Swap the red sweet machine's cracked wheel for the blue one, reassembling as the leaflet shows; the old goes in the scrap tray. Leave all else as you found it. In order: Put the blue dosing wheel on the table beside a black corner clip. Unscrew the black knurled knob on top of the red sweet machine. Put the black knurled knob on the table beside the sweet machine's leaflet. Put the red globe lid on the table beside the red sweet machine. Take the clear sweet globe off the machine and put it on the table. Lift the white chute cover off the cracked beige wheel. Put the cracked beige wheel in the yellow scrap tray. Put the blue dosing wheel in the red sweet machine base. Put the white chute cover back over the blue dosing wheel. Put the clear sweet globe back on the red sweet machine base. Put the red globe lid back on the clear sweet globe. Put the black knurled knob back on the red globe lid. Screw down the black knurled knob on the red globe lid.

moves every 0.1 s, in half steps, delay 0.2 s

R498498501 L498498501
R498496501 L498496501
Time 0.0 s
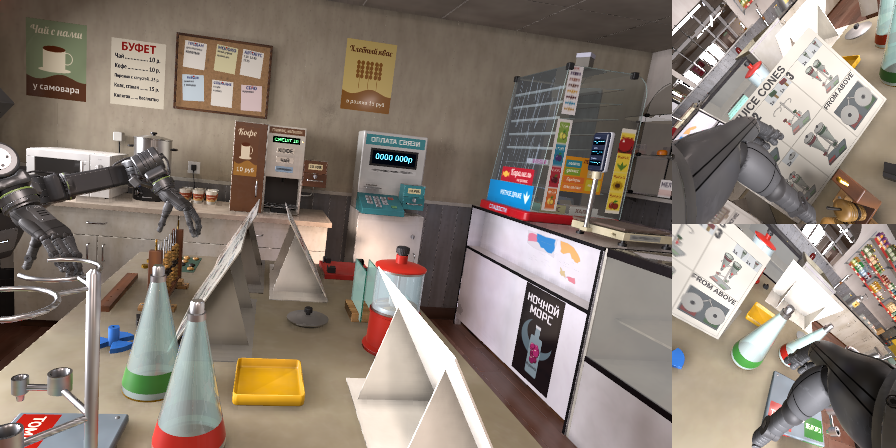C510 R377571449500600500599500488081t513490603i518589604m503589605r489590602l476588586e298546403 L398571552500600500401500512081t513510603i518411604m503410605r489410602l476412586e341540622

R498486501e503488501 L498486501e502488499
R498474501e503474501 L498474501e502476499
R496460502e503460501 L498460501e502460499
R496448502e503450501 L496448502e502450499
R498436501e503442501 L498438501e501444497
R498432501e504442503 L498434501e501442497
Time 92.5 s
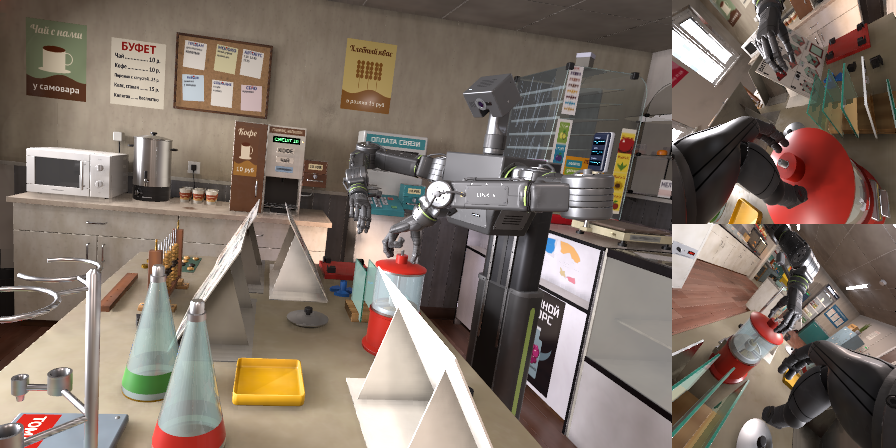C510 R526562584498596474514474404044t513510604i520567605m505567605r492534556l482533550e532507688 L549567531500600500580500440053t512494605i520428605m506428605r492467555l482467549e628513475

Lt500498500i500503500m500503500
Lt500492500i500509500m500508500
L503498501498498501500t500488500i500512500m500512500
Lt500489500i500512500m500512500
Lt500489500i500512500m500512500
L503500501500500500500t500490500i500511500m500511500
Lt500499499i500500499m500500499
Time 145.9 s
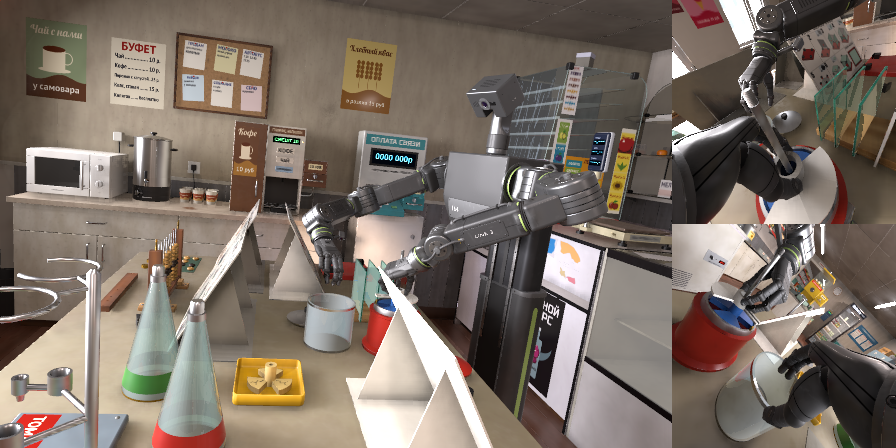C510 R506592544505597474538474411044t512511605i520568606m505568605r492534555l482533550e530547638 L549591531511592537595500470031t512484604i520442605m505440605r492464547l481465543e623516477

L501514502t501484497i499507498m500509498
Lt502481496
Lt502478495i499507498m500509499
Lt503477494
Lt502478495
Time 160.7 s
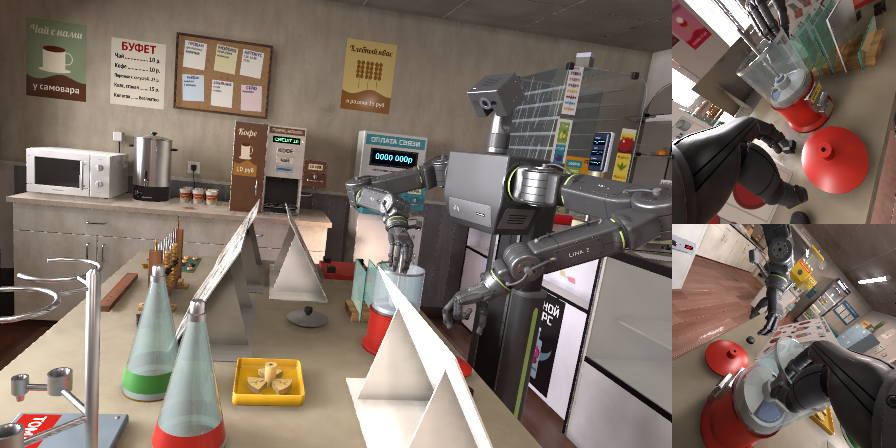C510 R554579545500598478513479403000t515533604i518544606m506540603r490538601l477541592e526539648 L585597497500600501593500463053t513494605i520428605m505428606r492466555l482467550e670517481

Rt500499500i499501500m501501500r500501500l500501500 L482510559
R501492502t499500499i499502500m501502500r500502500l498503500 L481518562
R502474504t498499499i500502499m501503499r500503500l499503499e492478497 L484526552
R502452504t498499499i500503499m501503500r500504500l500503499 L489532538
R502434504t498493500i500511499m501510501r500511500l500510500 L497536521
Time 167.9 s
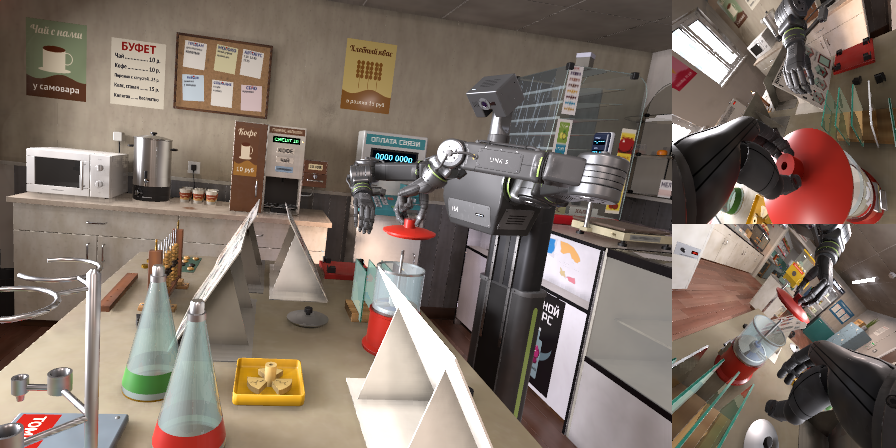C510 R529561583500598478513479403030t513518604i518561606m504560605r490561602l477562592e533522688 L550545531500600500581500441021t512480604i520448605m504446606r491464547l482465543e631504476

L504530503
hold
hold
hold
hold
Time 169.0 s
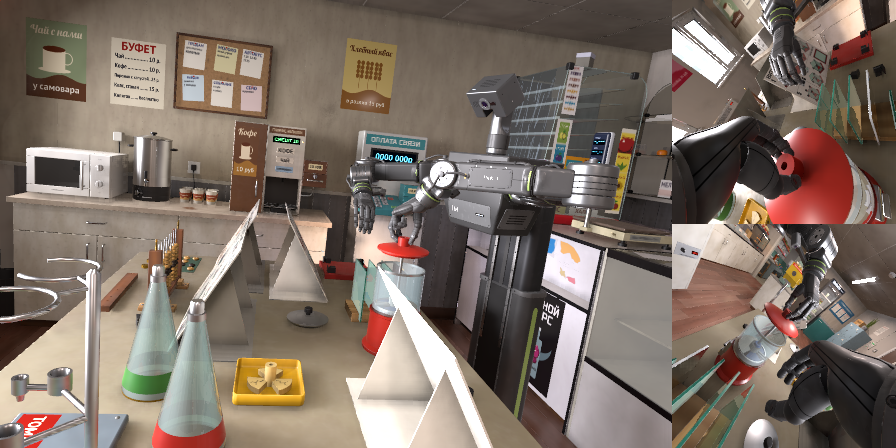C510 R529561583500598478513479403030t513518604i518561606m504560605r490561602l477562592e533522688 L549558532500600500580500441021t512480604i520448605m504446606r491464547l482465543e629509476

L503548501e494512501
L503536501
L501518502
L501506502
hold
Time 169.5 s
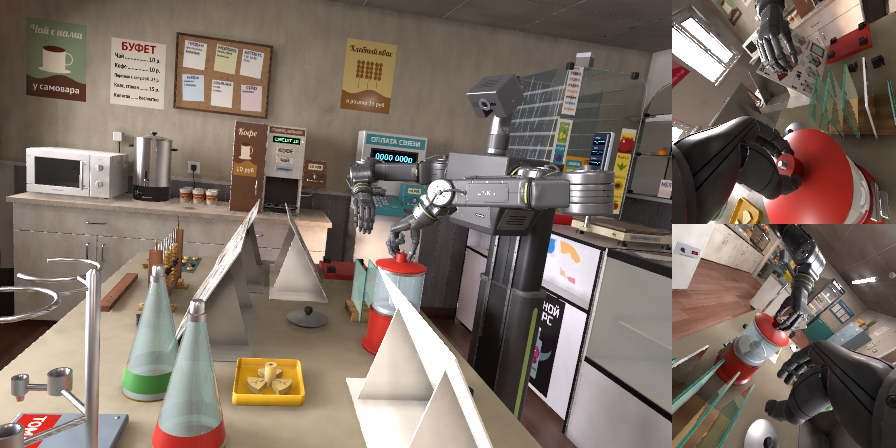C510 R529561583500598478513479403030t513518604i518561606m504560605r490561602l477562592e533522688 L549567532500600500581500441021t512480604i520448605m504446606r491464547l482465543e628512476

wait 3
Lt500489498i499504499m500506498
Lt500501500i500501500m500501500
L503496501i500499500m500499500
L503492501t500501500i500498500m500498500
L503474501t500501500i500497500m500498500
L503454501t500502500i500497500m500497500
L502436499t500507499i500491500m500491499r500500501l500500501
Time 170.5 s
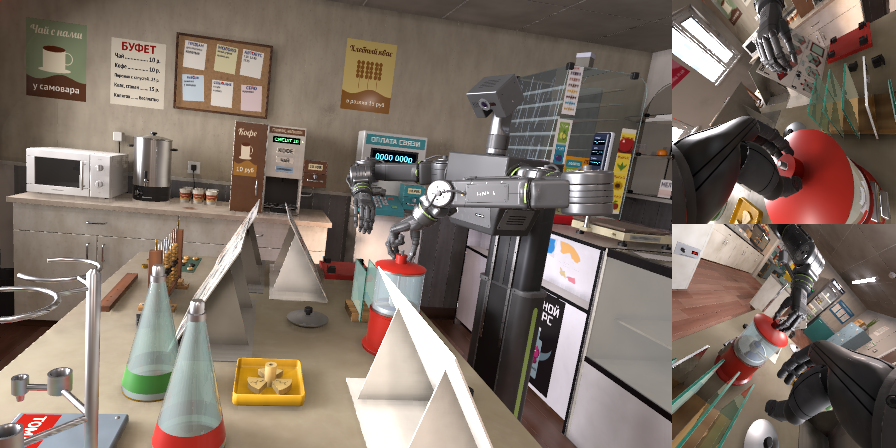C510 R529561583500598478513479403030t513518604i518561606m504560605r490561602l477562592e533522688 L549566532500600500581500441026t512483605i520445605m504444606r491464547l482465543e628511476

L504430494500498500500t500511499i500486500m500487499r500502505l500501504
L510434473500488500500t500507500m501489499r500501504
L516448450500478500500m501494500l500501502
L521472428500468500500r500500502l500500501
L524496414500462500500t501500500i500499500l500500501
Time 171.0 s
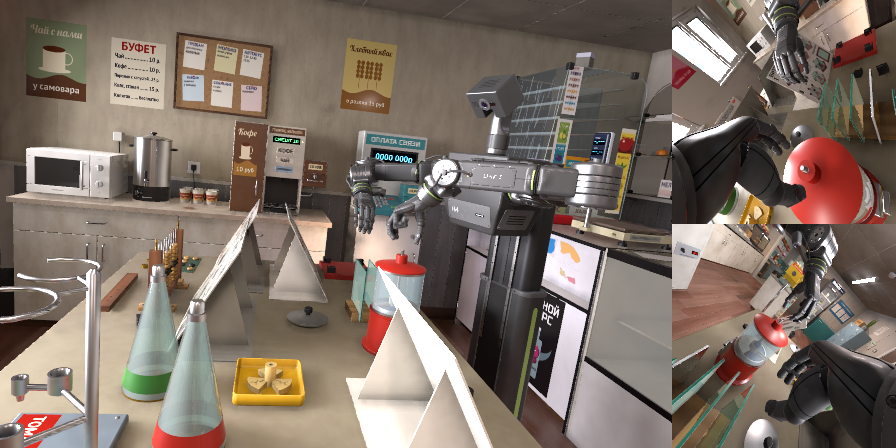C510 R529561583500598478513479403030t513518604i518561606m504560605r490561602l477562592e533522688 L550552528499600500584500446049t512492604i520431605m505430605r491465551l481466547e633508475

L526526406500452500500
L528552405500444500500r500500502l501500501
L533574410500436500500l501500501
L538588416499430498500l500500501
L544596424499426498500r500500501l500500501
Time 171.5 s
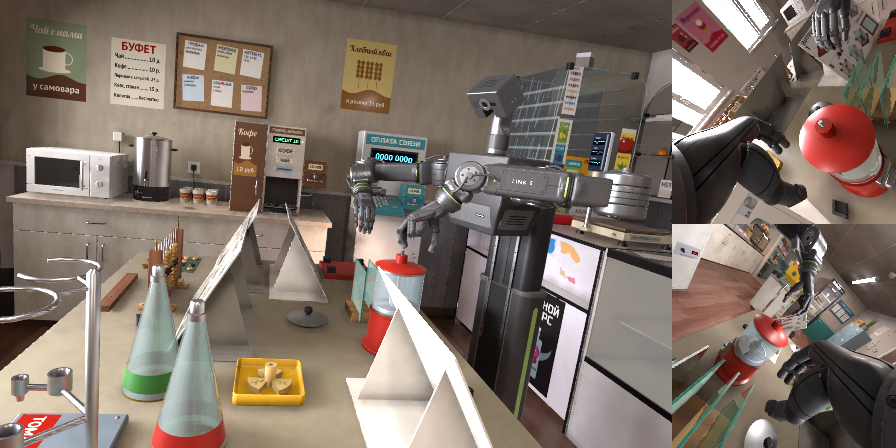C510 R529561583500598478513479403030t513518604i518561606m504560605r490561602l477562592e533522688 L556560506499600501599501485049t513492604i520430605m505430605r491466554l482466548e648512475

L549600431498424501500
L554600437498424501500
L559600437498424501500r500501501
L567600435500424500500
L571600436500426500500
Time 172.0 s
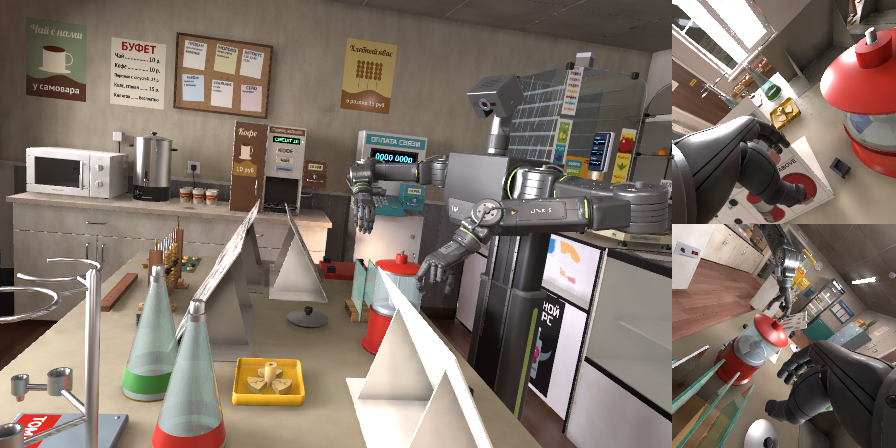C510 R529561583500598478513479403030t513518604i518561606m504560605r490561602l477562592e533522688 L566580491500600501593500536049t513492604i520430605m505430605r491466555l482467549e658517477

L575600438498432501500
L571596445498442501500l500500501
L557586458497456499500e489510496
L540576472499468498500e475510494
L522564485l501501500
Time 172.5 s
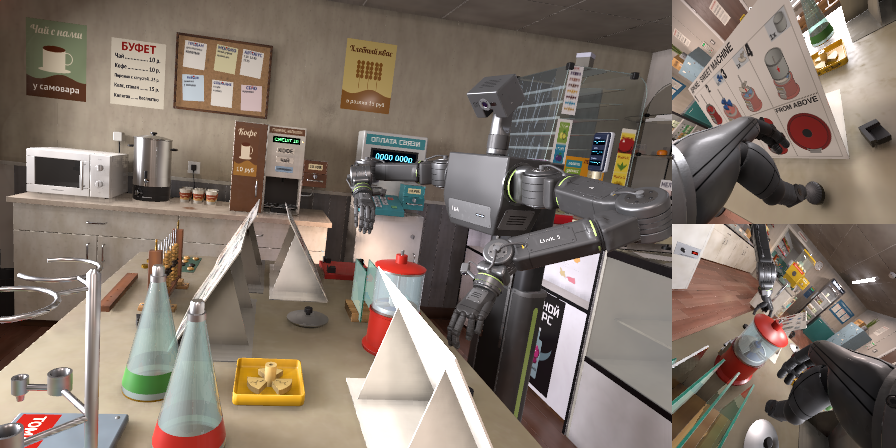C510 R529561582500598478513479403030t513518604i518561606m504560605r490561602l477562592e533522688 L581602478499600501566500575049t513492604i520430605m505430605r491467556l482467550e660520477

L511550495
L504532500
hold
hold
hold
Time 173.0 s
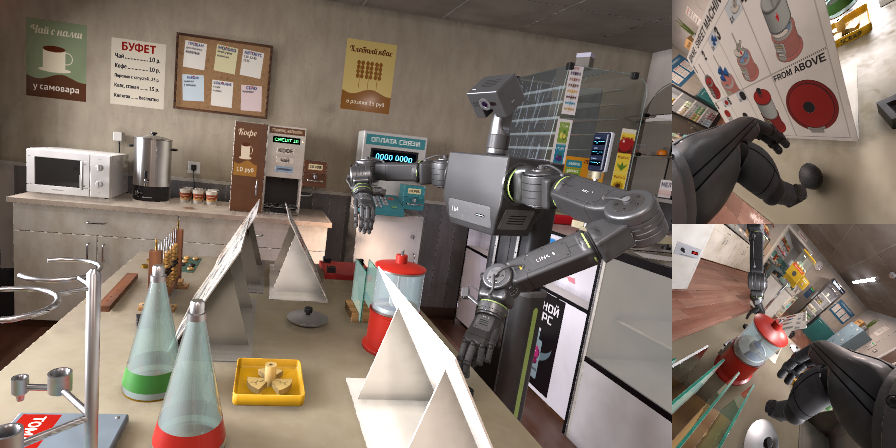C510 R529561582500598478513479403030t513518604i518561606m504560605r490561602l477562592e533522688 L584612476500600501560499580049t513492604i520430605m505430605r492467556l482467550e656522477

hold
L502520504t500503500i500496500m500496500
L502540504498500501500
L502556504m500497500
L501560502
L501550502
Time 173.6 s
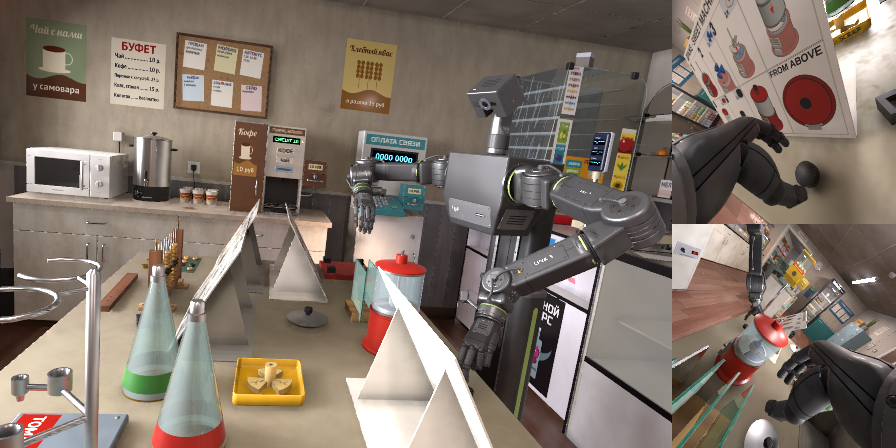C510 R529561583500598478513479403030t513518604i518561606m504560605r490561602l477562592e533522688 L584616476500600500560500580055t513494604i520427605m505426605r492467556l482467550e652524476

L501534502
L501516502
hold
L503500501
hold
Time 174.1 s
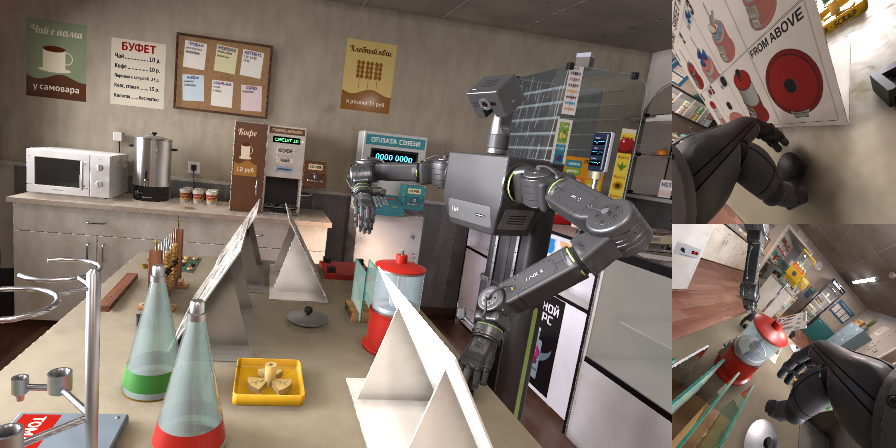C510 R529561582500598478513479403030t513518604i518561606m504560605r490561602l477562592e533522688 L584625476500600500560500580056t513495604i520426605m505426605r492467556l482467550e648528476

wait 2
Lt500496500i500503500m500503500
L500500500t500491500i500509500m500508500
Lt500487500i500512500m500512500
Lt500488500i500512500m500512500
Lt500490500i500512500m500512500
Lt500490500i500512500m500512500
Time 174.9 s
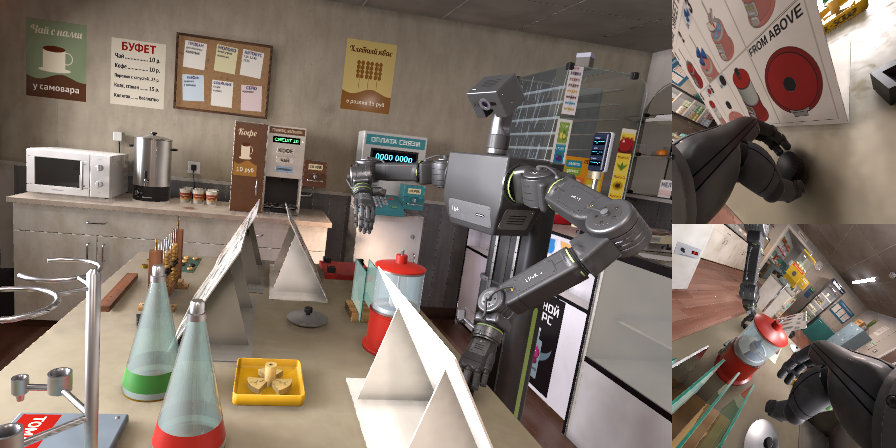C510 R529561582500598478513479403030t513518604i518561606m504560605r490561602l477562592e533522688 L584625476500600500560500580030t513482605i520440605m505439606r492467556l482467550e648528476

Lt500498499i499501499m500501499
L503496501t501489497i498502498m500502497r500499498l500499499
L503488501t502481494i498505497m499505496r500500497l500500498
L501474502t502481495i499508498m499508497
L501458502t502482495i499511498m500510497r500500498l501500498
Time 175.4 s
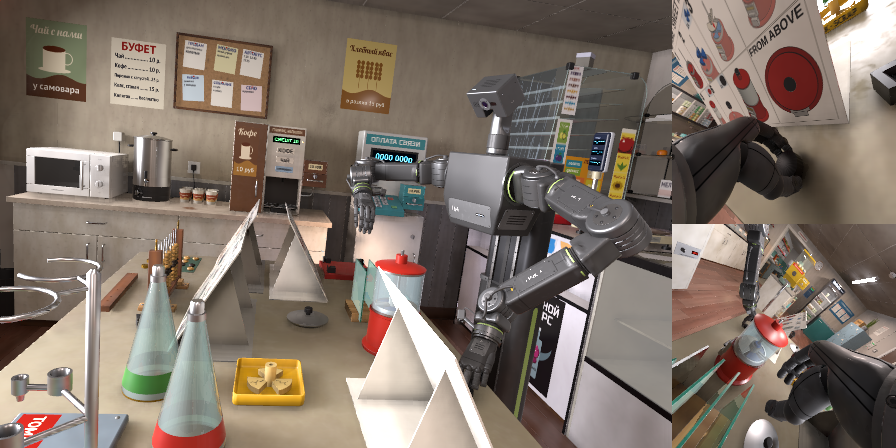C510 R529561582500598479513479403030t513518604i518561606m504560605r490561602l477562592e533522688 L584624476500600500560500580026t513480604i520441605m505440605r492466554l482467548e648528476

L502446504r500500498l501499498
L503444501t501483495r500500498
L501450502r500500498l500500498
L501468502
Lr500500498l500500498
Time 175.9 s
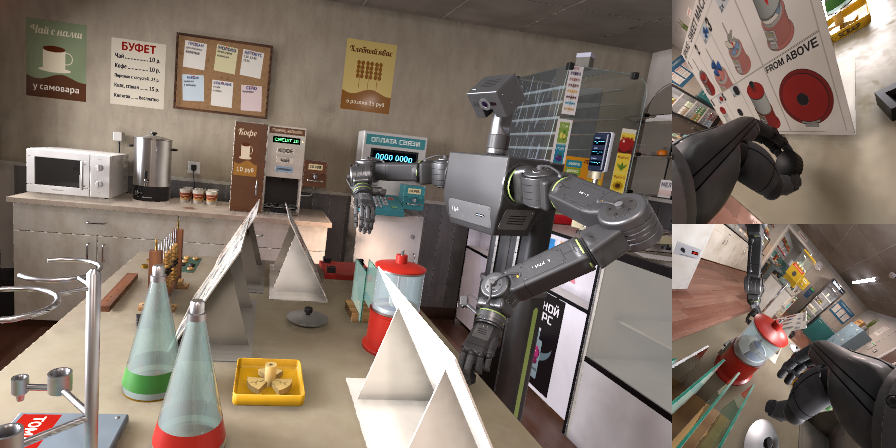C510 R529561583500598478513479403030t513518604i518561606m504560605r490561602l477562592e533522688 L584614476500600500560500580026t513480604i520442605m505441605r492467551l483466546e654524476

hold
hold
L488488517t502482495r500499498l500499499
L475472536500504500500e478494495
L456450556501518502500
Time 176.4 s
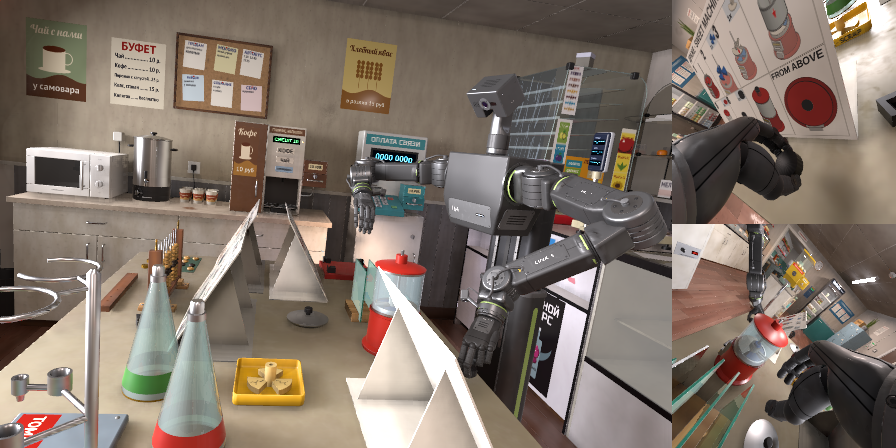C510 R529561582500598479513479403030t513518604i518561606m504560605r490561602l477562592e533522688 L583612477500600500560500580026t512480604i520442605m505441605r492466549l482466544e655523476

L447432567500532500500
L445414566500544500500
L449400557500552500500
L458386546501562502500
L463378539503570501500
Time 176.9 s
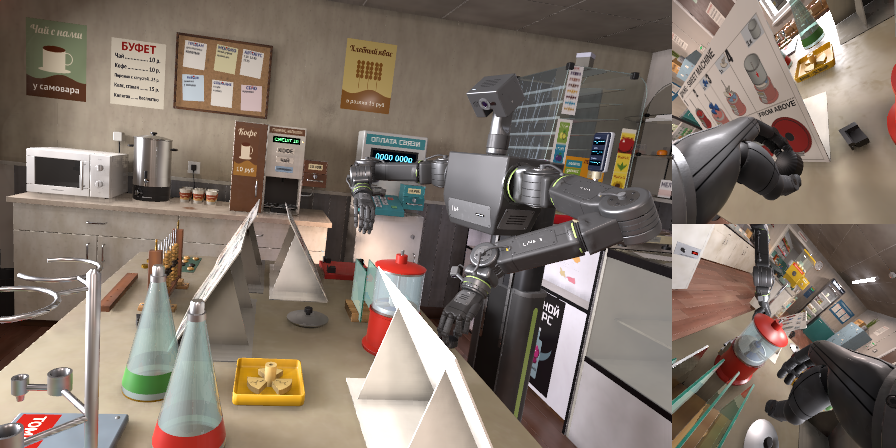C510 R529561583500598478513479403030t513518604i518561606m504560605r490561602l477562592e533522688 L572597490500600500577500564026t513480604i520442605m505441605r492466548l482465543e653520476

L466374540503574501500
L466376545503576501500
L464382555501576502500
L462386564501576502500
L459392577503576501500e450468492
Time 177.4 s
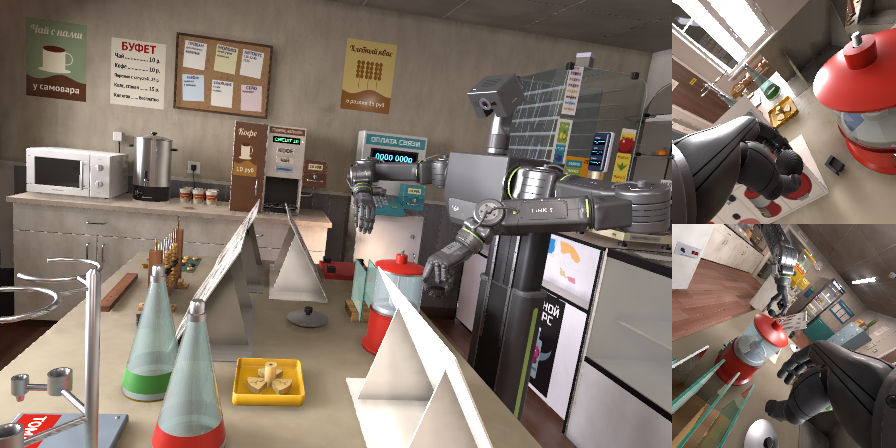C510 R529561582500598478513479403030t513518604i518561606m504560605r490561602l477562592e533522688 L564571499500600501599500514026t513480604i520442605m505442605r492466548l482465543e657515476

L458400588503576501500e430464491
L456412598503572501500e415458493
L455426603503564501500e404460499
L461450596503552501500e407468504
L467474584502540499500e418478505
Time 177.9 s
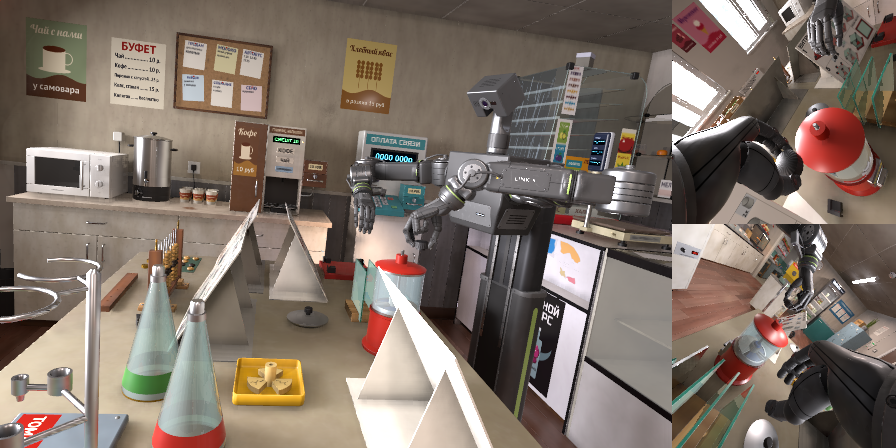C510 R529561582500598479513479403030t513518604i518561606m504560605r490561602l477562592e533522688 L555551518500600501592500460026t513480604i520442605m505442605r492466548l482465543e643507475

L478506561502528499500e439488507
R503498501 L487530539503520501500
L496542520503512501500
L500542509
L502530504
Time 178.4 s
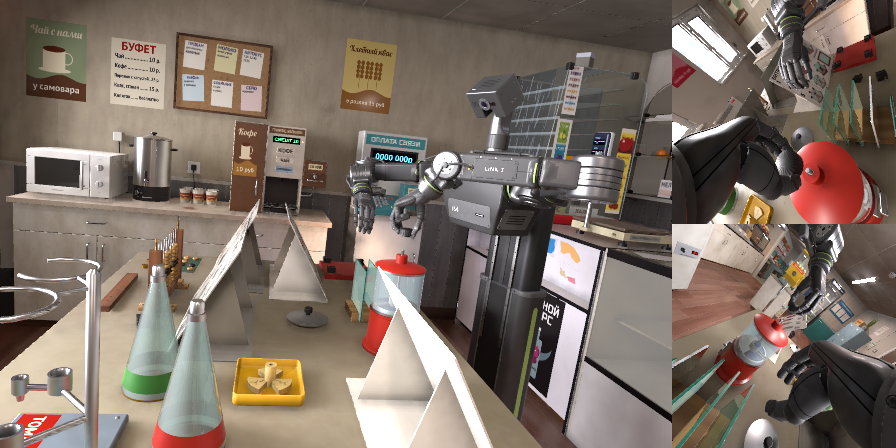C510 R529561583500598478513479403030t513518604i518561606m504560605r490561602l477562592e533522688 L550552531501600502581500441025t513480604i520442605m505442605r492466548l482465543e630505476

hold
hold
hold
hold
L503506501496500502500
L503512501495502503500
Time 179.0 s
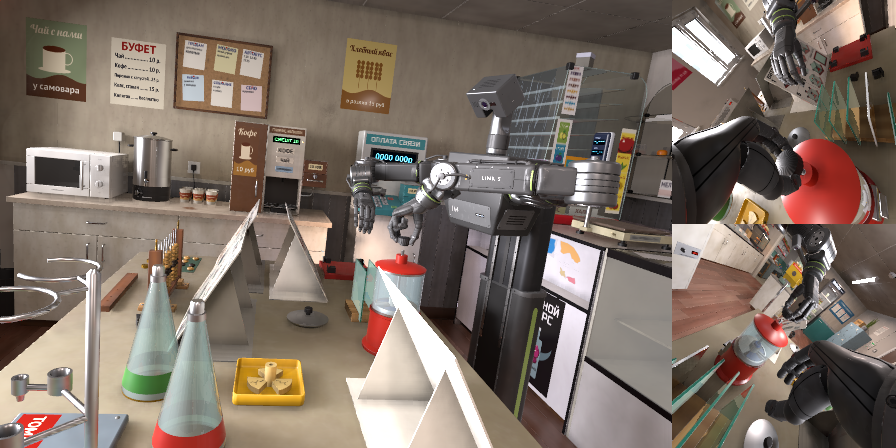C510 R529561583500598478513479403030t513518604i518561606m504560605r490561602l477562592e533522688 L549556531501600502580501441025t513480604i520442605m505442605r492466548l482465543e630507476

L503516501t503482495m500508498r500499499l500499499
L504518503
L503518501
L503516501
hold
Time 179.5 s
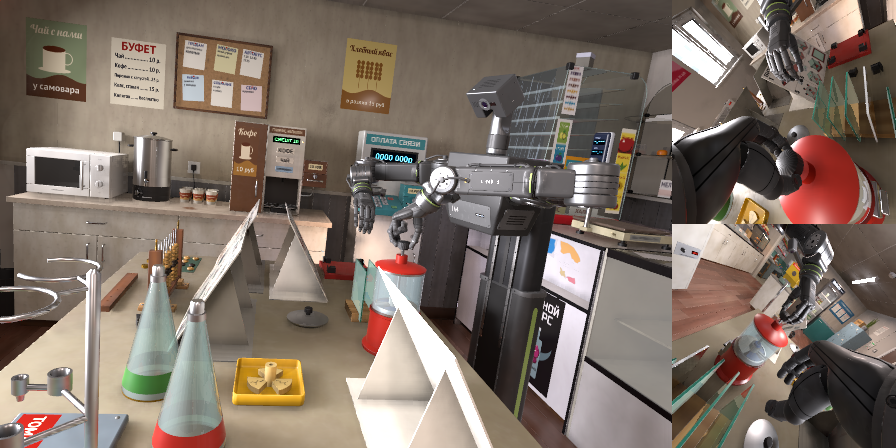C510 R529561583500598478513479403030t513518604i518561606m504560605r490561602l477562592e533522688 L550559531500600500580500440026t513480604i520442605m505442605r492465547l482464543e630508476

L503506501
hold
hold
hold
Lt501491498i499506499m500504499r500499500
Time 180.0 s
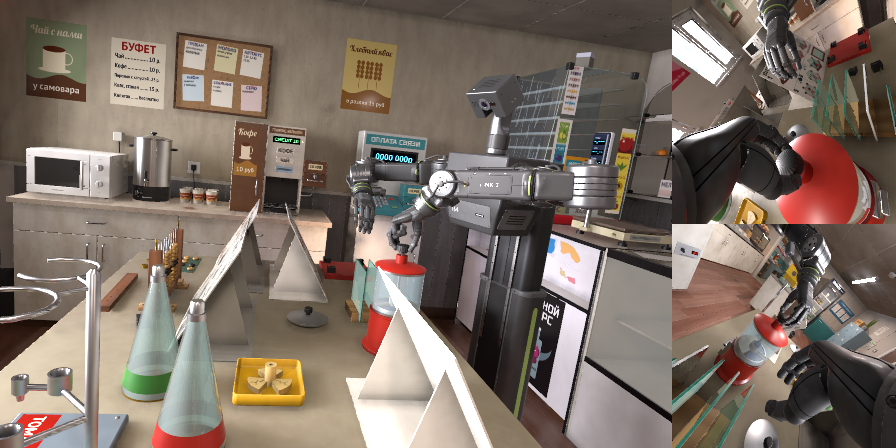C510 R529561583500598478513479403030t513518604i518561606m504560605r490561602l477562592e533522688 L549561531500600500580500440025t513480604i520442606m505442605r492465547l482464543e629508476

Lt501500500i500501500m500501500r500500499
Lt500501500i500499500m500499500r500501500
Lt500501500i500498500m500498500r500501500
Lt500501500i500498500m500498500
Lt500502500i500498500m500498500
Lt500508500i500492500m500491500r500500503l500501503
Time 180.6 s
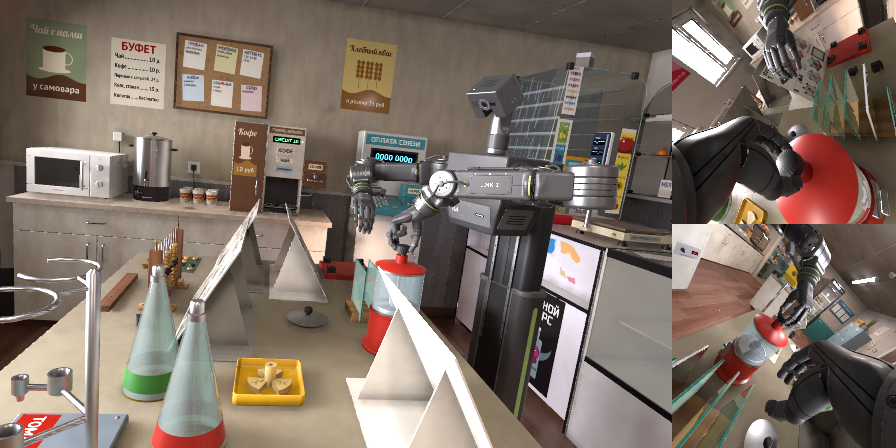C510 R529561583500598478513479403030t513518604i518561606m504560605r490561602l477562592e533522688 L550561531500600500580500440031t513482604i521439606m505439606r492466547l482464542e630508476

Lm500490499r500501503l500501502
Lt499506500m500493499r500501506l501502505
Lm500498500l500501502
Lm500501500l501502503
Lt500501500r500500502l500501502
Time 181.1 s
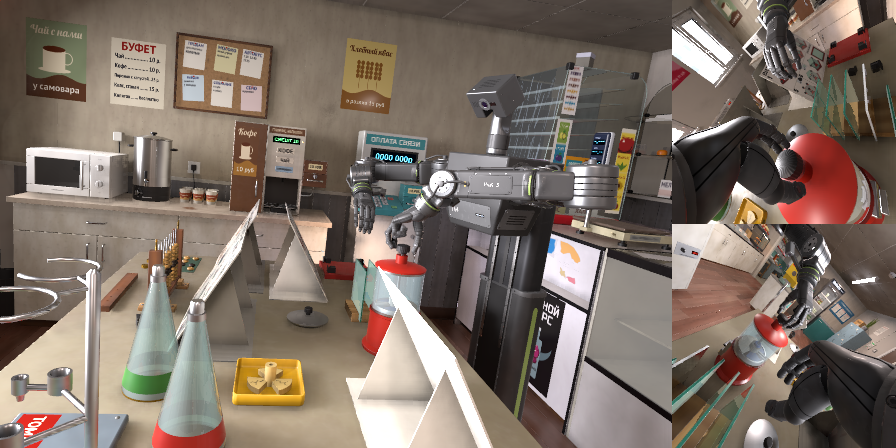C510 R529561583500598478513479403030t513518604i518561606m504560605r490561602l477562592e533522688 L550561531500600500580500440047t513490604i521431606m505429605r492467552l482467547e630508476

Ll500500503
L499498503500498500500l500500501
L500498504500490500500r500500501l500500501
L499498503497476499500
L501500502498450496500
L501500502497418495500
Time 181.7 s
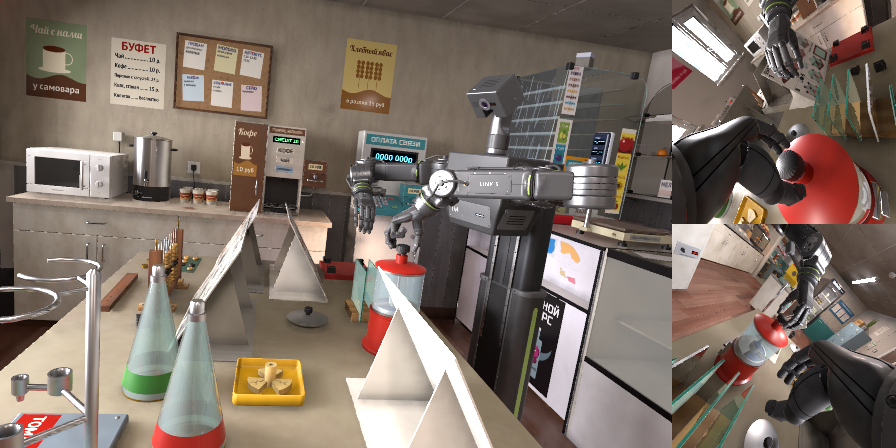C510 R529561583500598478513479403030t513518604i518561606m504560605r490561602l477562592e533522688 L549561531500600500583499445047t513491604i521431606m505430605r492467555l482467550e629508476

L500498500498394492500
L497496499498380492500e435484517
L497496499498378492500e421462524
L498498501501376493500e407428542
L499498498501376493500e404400558
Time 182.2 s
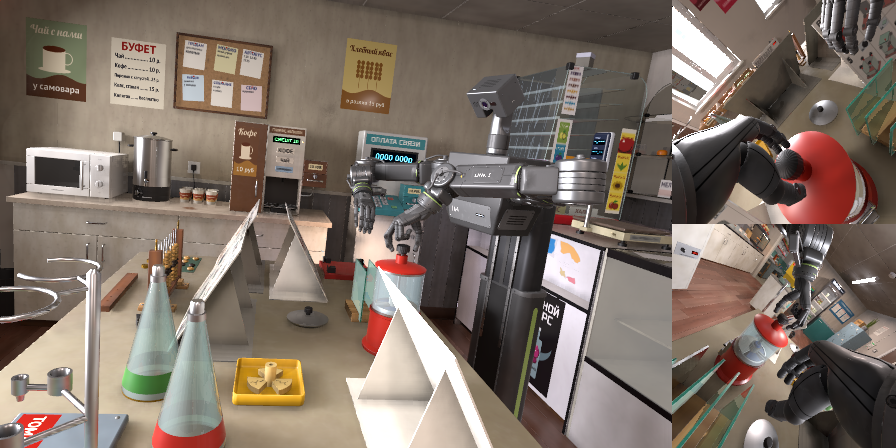C510 R529561583500598478513479403030t513518604i518561606m504560605r490561602l477562592e533522688 L549561531507600502598492516047t513491604i521431606m505430605r492467555l482467550e620505478

L501498497503376492500e408382576
L504496494503376492500e417378592
L506496493504376494500e430382601
L506496495505376496500e441390609
L506496495507376497500e453410606
